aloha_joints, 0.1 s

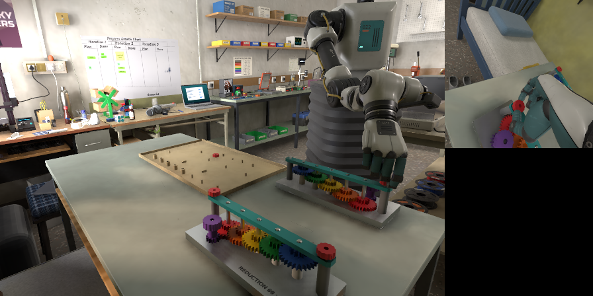R joints 40 -6 62 -17 -66 18, 652 -206 907, 0 -2 -100, 97 -25 0, 10, tips 17 30 107, 18 65 109, 6 45 71, -10 42 62, -21 40 56. Torso joints 405. Base. Camera 1184 -528 1160, -95 -4 -30, -4 100 -3
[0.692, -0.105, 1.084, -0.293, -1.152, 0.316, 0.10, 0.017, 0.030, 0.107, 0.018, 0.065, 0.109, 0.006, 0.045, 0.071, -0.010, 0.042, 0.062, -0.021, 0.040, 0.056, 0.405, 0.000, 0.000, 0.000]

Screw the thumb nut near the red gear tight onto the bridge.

[0.694, -0.106, 1.081, -0.294, -1.152, 0.318, 0.12, 0.019, 0.029, 0.106, 0.017, 0.067, 0.108, 0.006, 0.045, 0.070, -0.010, 0.042, 0.062, -0.021, 0.041, 0.055, 0.405, 0.000, 0.000, 0.000]
